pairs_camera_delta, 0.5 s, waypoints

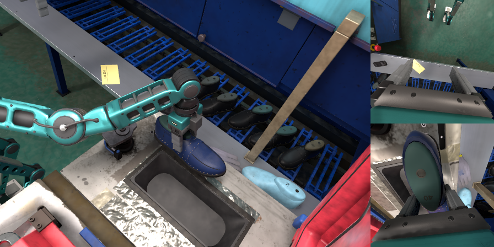R -1 50 794, -2 71 71, 61 -55 57, 60. L -481 -377 833, -18 60 78, -77 -58 27, 94. Camera 860, 18 -60 -78

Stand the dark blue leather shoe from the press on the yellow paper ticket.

R: position x=-92 y=-147 z=+88 rotation rx=+0.2 ry=+0.0 rz=-0.1 grip=-8 | L: position x=-1 y=+0 z=+0 rotation rx=+0.0 ry=+0.0 rz=-0.1
